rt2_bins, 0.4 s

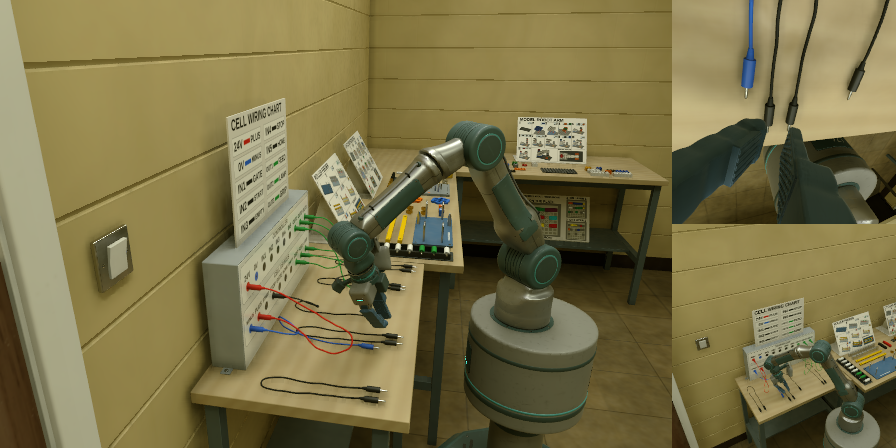R 366 301 86, -25 -36 -90, -2 -93 38, 17. Base. Camera 125 1365 716, 30 -89 -34, -95 -32 0

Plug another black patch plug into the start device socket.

0 121 127 105 127 129 148 206 128 128 128
